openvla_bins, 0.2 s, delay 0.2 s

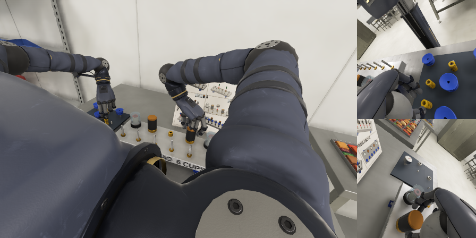R 52 39 627, -8 83 55, 87 33 -37, 45, tips 15 17 124, 24 77 126, 7 77 126, -10 40 66, -21 39 59. L -348 -22 759, -8 83 55, -36 -54 76, 24, tips 15 -27 124, 23 -66 126, 6 -66 125, -10 -40 66, -21 -39 59. Base. Camera 489, 8 -83 -55

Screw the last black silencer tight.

128 128 128 136 51 79 121 128 128 128 128 128 128 128 128 128 128 128 128 128 128 128 128 128 128 128 128 128 64 128 128 128 128 128 128 128 128 128 128 128 128 128 128 128 128 128 128
